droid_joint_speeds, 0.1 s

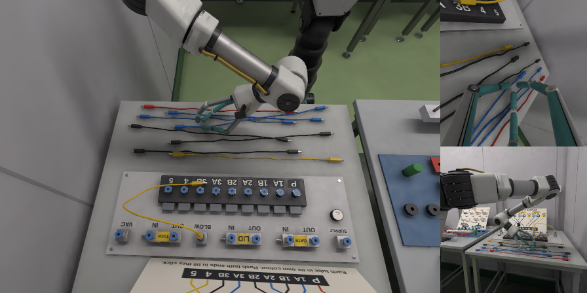R joints 105 55 -126 122 -118 110 38, 378 -430 29, 0 -76 -65, -87 -32 38, 16, tips 0 -14 200, 12 7 199, -12 7 199. Torso joints 304. Base. Camera 762 -381 654, -43 0 -90, 3 100 -1

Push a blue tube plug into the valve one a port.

[-0.01, 0.03, -0.02, 0.01, -0.04, -0.02, 0.00, 0.91, 0.000, 0.000, 0.000, 0.000, 0.000, 0.000, 0.000, 0.000, 0.000, 0.000, 0.000, 0.000, 0.00]
